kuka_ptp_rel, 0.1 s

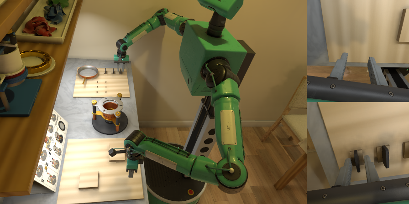R joints 46 77 -78 100 74 -61 -65, 450 -511 42, 0 1 -100, 100 1 0, 26. L joints 30 72 -52 115 66 -79 30, 445 408 101, 0 1 -100, -17 -99 -1, 42. Torso joints 804. Base. Camera 562 965 1015, -21 -73 -65, -98 15 14

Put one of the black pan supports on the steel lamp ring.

R: PTP_REL {A1 -0.16, A2 -0.22, A3 -0.07, A4 -0.24, A5 -0.14, A6 0.22, A7 0.04}
